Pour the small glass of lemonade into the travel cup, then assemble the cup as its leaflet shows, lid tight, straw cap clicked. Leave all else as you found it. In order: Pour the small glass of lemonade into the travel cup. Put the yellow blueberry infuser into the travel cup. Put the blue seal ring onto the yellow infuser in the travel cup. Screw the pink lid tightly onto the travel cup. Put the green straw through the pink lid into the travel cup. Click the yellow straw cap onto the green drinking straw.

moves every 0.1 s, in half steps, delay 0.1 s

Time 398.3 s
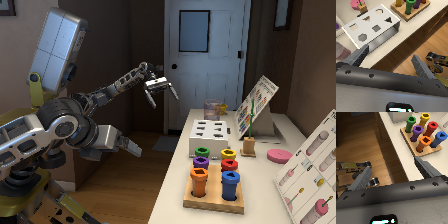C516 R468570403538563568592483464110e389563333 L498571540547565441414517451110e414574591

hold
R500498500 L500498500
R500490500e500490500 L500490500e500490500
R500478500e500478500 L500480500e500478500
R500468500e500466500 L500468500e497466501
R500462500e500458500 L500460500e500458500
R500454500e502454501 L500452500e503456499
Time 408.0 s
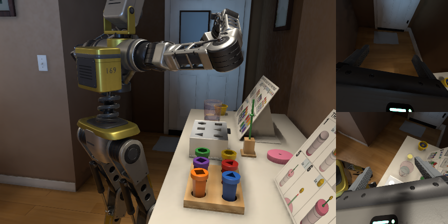C516 R543515545474563574588483545110e542508439 L449515705534550580592500461110e374523634

B520500500
B510500500
B502500496
B499500486
B500500472
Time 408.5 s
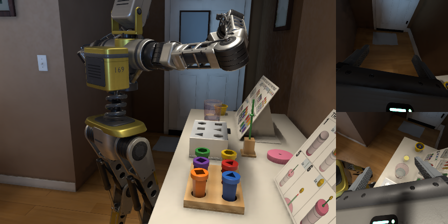C516 R546515548475563574588483544110e546508443 L454515709535550579592500460110e378523638

R501500498 L504500500 B501500459
R503500499 B501500449
B500500440
L501500498 B500500433
B500500428
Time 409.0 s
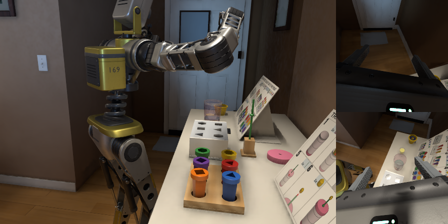C516 R549514529489563577595483527110e531508428 L487515704549550572583500444110e397523648

R501500498 B500500425
B500500425
B500500427
B500500432
B500500438
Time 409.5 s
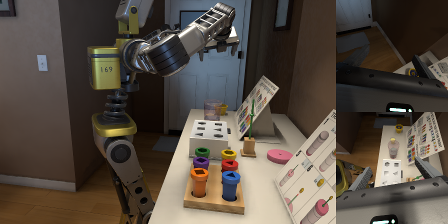C516 R545514499513563577598483497110e493508406 L539515684568550554562500422110e439524658

R499500502 B500500447
B500500458
L499500502 B500500470
L498500504 B500500483
R501502503 L496500503
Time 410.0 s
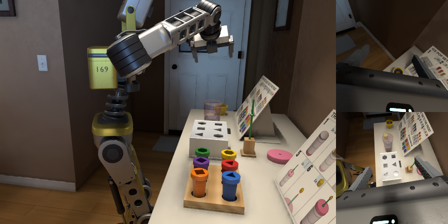C516 R539514485524563574597483483110e476508401 L560515669575550544550500414110e458524658

hold
hold
L500500500
hold
hold
L500508496500504500466
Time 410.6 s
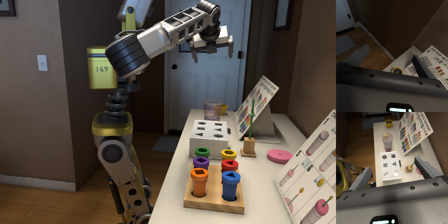C516 R539515486524563574597483483110e476508401 L560515670575550544550500414110e457523658

L501518489500512500500
L502530481500520500500
L502540472500528500500
L502548468500532500500
L500550467500534500500
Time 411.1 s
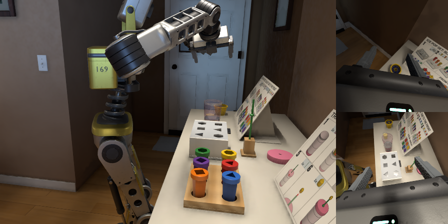C516 R539515486524563574597483483110e476508401 L561524664582550528532500405076e448520659

L501552465500536500500
L500552462500536500500
L500552462499536502500
L499552464499536502500
L499552464498536499500
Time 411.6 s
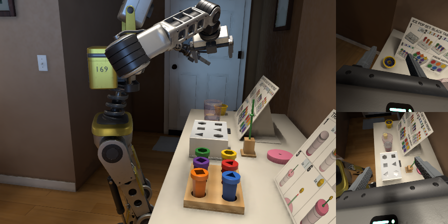C516 R539515486524563574597483483110e476508401 L561536655586550502502500400076e442515659

L499552464499534497500
L498552463500534500500
L498552463500536500500
L498552463500538500500
L496552462500536500500
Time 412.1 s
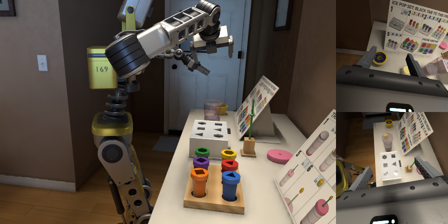C516 R539515486524563574597483483110e476508401 L561551645583550474470500405076e443517659

L495552464500536500500
L495552464502536501500
L496552467501536498500
L496552467501536498500
L493554468500536500500
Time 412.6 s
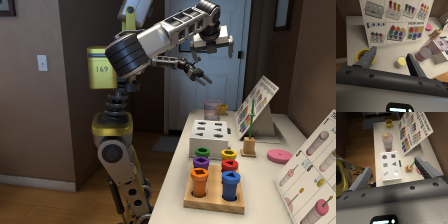C516 R539515486524563574597483483110e476508401 L560565636569549448440500420076e449529657

L495554469502536501500
L494556471502536501500
L493558472500536500500
L492556474500536500500
L493556477500534500500
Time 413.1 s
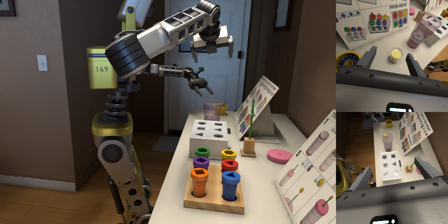C516 R539515486524563574597483483110e476508401 L558582627545549426414500448076e463545651

L493556481502532501500
L494550484502532501500
L494538488500524500500
L497524492500514500500
L497512496502508501500
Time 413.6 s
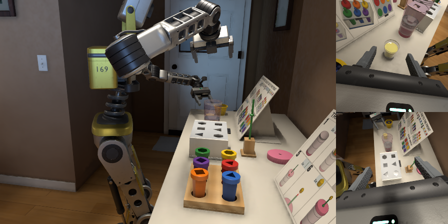C516 R540515486524563574597483483110e476508401 L556593623526549417404501471076e476550644

hold
hold
hold
L503508495
L505520485
L509534473
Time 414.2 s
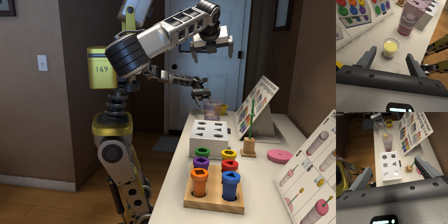C516 R539515486524563574597483483110e476508401 L557596621524550417404500472076e478551643

L512546466
L514550462
L512548461
L509542467
L509532473
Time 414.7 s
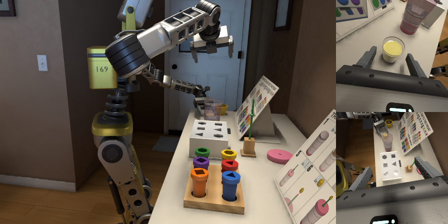C516 R539515486524563574597483483110e476508401 L560608612524550417404500472076e482557637

L507520481
L503510488
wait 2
L500500500
hold
L500500500500500500464
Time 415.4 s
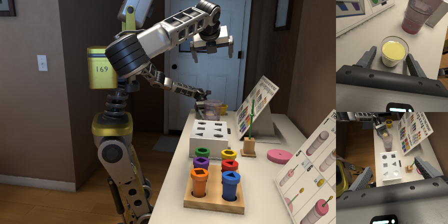C516 R539515486524563574597483483110e476508401 L561611609524550417404500472076e483558635

hold
hold
hold
hold
L500492500
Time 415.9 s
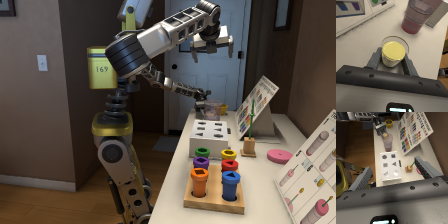C516 R539515486524563574597483483110e476508401 L561611609524550417404500472049e483558635

L500482500
L500464500
L500448500
L499440502
L500442500
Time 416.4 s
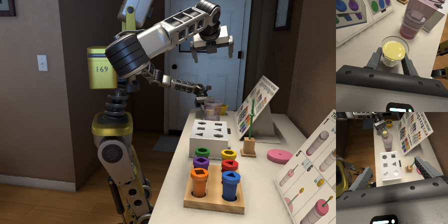C516 R539515486524563574597483483110e476508401 L561601609525551417404500472049e479555640

L500454500497500501500
L500470500
L500486500
hold
hold
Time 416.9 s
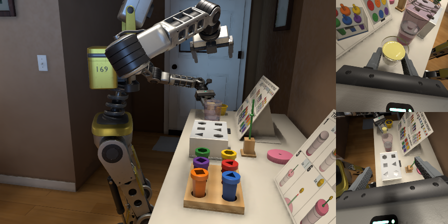C516 R539515486524563574597483483110e476508401 L561594609524550417404500472049e478553642

hold
hold
L500492496
L501482494
L501468489500502500500
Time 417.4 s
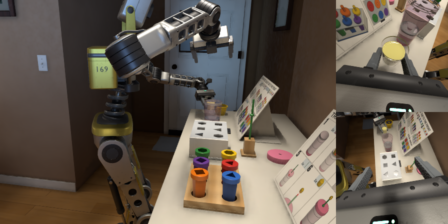C516 R539515486524563574597483483110e476508401 L561592608524550417404500472049e478552642

L501456480
L500446471500504500500
L501440465500504500500
L502438459500504500500
L502440454498504499500
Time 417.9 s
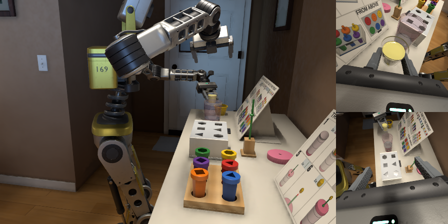C516 R539515486524563574597483483110e476508401 L562579601522550416403500474049e477549644

L504444451498504499500
L504448446500504500500
L504456442500504500500
L503462437500504500500
L504474436498506499500
